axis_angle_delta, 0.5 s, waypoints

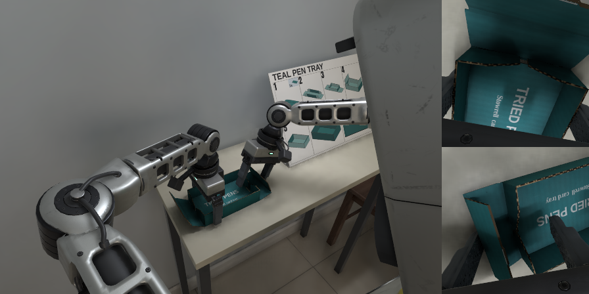R 504 -43 29, -5 37 -93, -13 92 37, 74. L 484 100 12, 0 0 -100, 99 14 0, 103. Base. Camera 38 241 529, 76 -31 -58, -39 -92 -1

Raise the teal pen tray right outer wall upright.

right position: -0.2 1.2 1.6; rotation: 0.94 0.26 0.21 0.5; gripper: 7.4
left position: 0.0 0.0 -0.4; rotation: -0.34 0.63 -0.69 0.2; gripper: 10.0
base: 0.0 0.0 0.0
